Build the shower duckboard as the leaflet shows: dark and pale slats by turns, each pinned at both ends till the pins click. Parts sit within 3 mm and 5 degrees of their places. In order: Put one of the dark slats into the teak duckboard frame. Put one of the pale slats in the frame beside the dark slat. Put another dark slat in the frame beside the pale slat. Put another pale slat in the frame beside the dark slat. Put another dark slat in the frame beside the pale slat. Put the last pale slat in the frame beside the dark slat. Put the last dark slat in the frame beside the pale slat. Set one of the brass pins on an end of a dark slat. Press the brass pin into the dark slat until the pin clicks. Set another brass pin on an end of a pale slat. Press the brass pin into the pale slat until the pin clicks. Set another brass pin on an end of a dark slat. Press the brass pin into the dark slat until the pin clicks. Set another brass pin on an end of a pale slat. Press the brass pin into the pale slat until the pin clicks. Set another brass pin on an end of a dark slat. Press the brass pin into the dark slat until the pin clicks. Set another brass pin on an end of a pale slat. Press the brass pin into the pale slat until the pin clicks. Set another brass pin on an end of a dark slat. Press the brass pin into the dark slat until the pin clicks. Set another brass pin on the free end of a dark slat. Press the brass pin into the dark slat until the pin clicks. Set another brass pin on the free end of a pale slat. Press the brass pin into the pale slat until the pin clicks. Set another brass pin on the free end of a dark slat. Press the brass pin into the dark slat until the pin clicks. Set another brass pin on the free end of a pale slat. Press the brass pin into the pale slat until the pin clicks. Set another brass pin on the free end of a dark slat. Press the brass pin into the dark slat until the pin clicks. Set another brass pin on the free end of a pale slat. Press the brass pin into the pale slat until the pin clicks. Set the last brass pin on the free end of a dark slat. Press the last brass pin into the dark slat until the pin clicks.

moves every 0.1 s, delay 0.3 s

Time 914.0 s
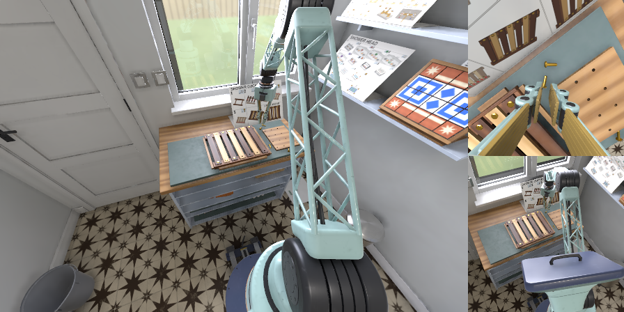C548 R553665484502600495588496453015e549513391

hold
hold
R500501500
hold
R500501500
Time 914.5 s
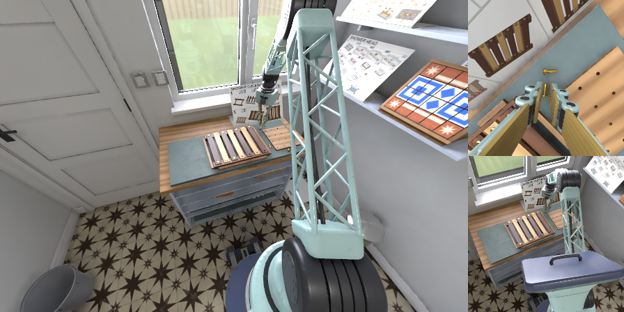C548 R553670485500600500585500448015e551514391

hold
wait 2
R500508500
R500514500
R500516500
R500512499
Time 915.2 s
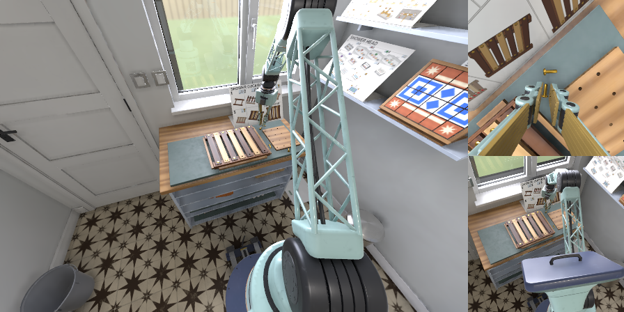C548 R553670485500600500586500448015e551514391

R500509499
R500506500
hold
R500501500
R500501500500501500485
